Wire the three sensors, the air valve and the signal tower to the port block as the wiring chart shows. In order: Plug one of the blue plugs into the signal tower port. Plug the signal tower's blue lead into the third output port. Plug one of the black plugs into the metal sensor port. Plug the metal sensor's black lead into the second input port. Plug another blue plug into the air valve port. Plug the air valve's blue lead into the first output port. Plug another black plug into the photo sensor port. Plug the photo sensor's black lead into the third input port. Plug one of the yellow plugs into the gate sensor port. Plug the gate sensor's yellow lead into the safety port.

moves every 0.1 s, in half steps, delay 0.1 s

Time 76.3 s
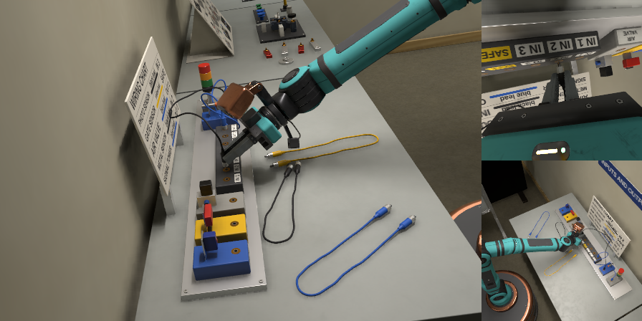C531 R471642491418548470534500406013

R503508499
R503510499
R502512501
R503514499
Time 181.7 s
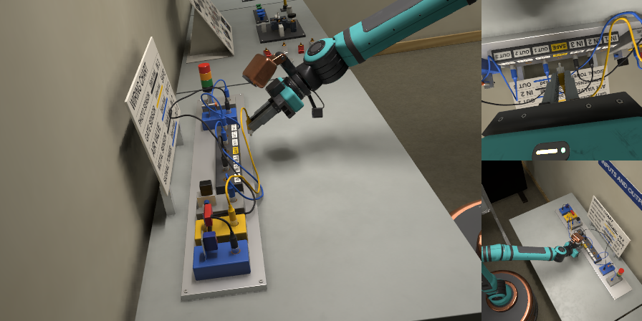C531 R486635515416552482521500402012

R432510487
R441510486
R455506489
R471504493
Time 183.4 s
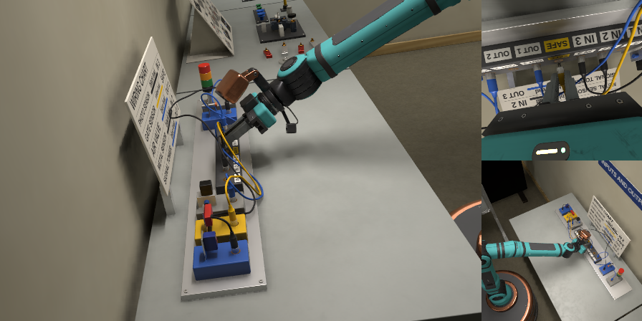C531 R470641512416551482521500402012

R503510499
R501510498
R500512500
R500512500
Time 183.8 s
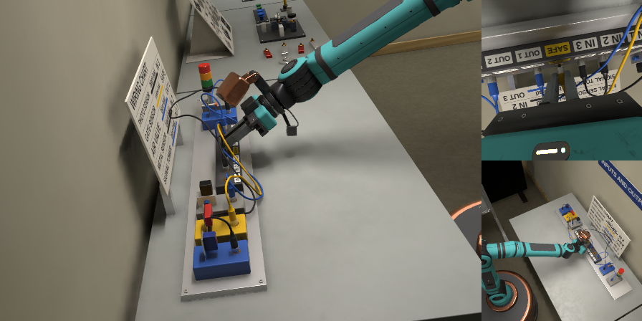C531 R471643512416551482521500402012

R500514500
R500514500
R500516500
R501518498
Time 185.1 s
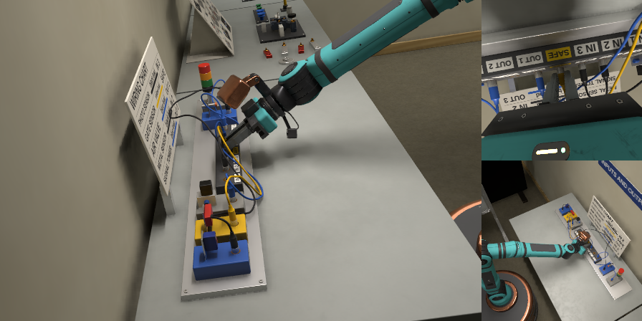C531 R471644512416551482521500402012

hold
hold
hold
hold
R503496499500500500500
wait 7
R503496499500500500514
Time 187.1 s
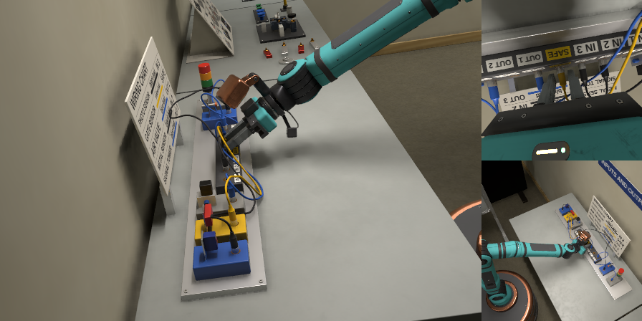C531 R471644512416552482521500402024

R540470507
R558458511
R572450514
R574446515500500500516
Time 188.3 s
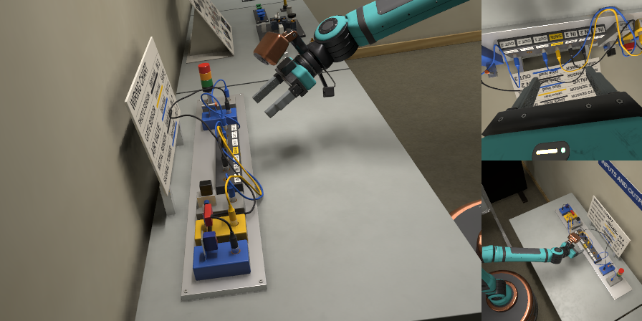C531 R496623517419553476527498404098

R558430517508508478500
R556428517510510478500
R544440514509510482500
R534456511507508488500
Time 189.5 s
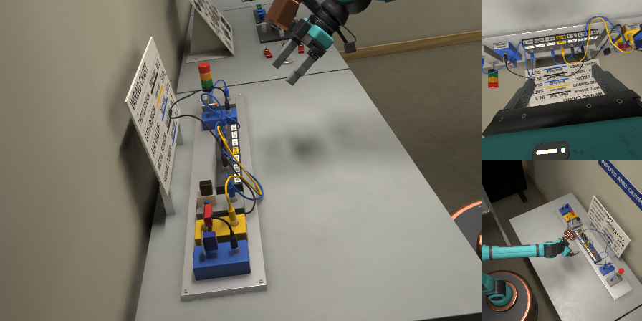C531 R509607521427567485520500402110

hold
hold
hold
hold
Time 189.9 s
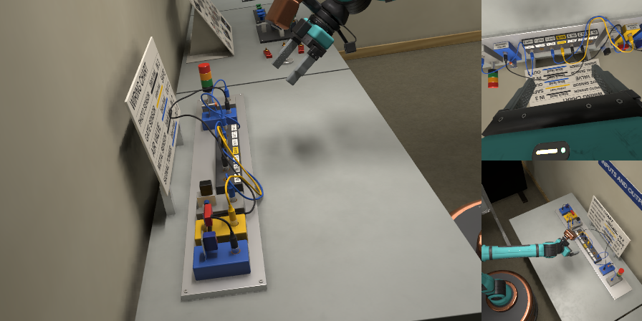C531 R510607521427567485520500402110

hold
hold
hold
hold
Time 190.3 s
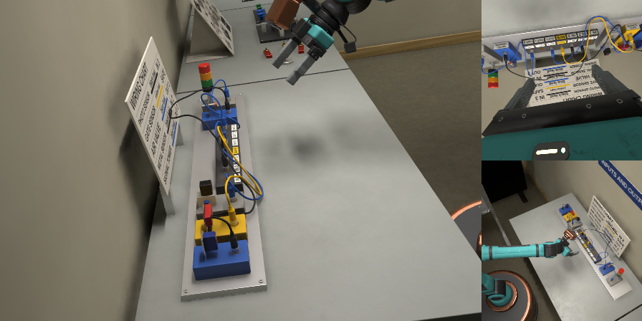C531 R510607521427567485520500402110

done
